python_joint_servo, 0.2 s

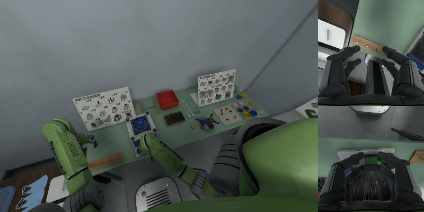R joints -34 -24 29 95 144 109 84, 357 -15 84, 16 8 -98, -9 99 6, 29, tips 18 -22 146, 18 23 147, -18 24 147, -18 -23 146. L joints 19 -24 70 64 124 142 -143, 437 323 210, 0 0 -100, 37 -93 0, 51, tips 18 33 147, 18 -33 147, -18 -33 147, -18 33 146. Torso joints 848. Base. Head -17 52. Camera 103 -22 888, 59 -19 -78, -30 -95 0
right.servo_j([-0.601, -0.426, 0.512, 1.652, 2.506, 1.901, 1.471])
right.gripper.move(0.029)
right.move_thumb(0.018, -0.022, 0.146)
right.move_index(0.018, 0.023, 0.147)
right.move_middle(-0.018, 0.024, 0.147)
right.move_ring(-0.018, -0.023, 0.146)
left.servo_j([0.336, -0.421, 1.228, 1.116, 2.168, 2.484, -2.495])
left.gripper.move(0.051)
left.move_thumb(0.018, 0.033, 0.147)
left.move_index(0.018, -0.033, 0.147)
left.move_middle(-0.018, -0.033, 0.147)
left.move_ring(-0.018, 0.033, 0.146)
torso.move(0.848)
base.move(0.000, 0.000, 0.000)
head.move(-0.304, 0.901)

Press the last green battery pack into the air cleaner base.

right.servo_j([-0.566, -0.361, 0.538, 1.565, 2.482, 2.019, 1.375])
right.move_thumb(0.018, -0.023, 0.146)
right.move_middle(-0.018, 0.009, 0.142)
right.move_ring(-0.018, -0.011, 0.143)
left.servo_j([0.335, -0.420, 1.228, 1.115, 2.168, 2.484, -2.495])
left.move_ring(-0.018, 0.034, 0.147)
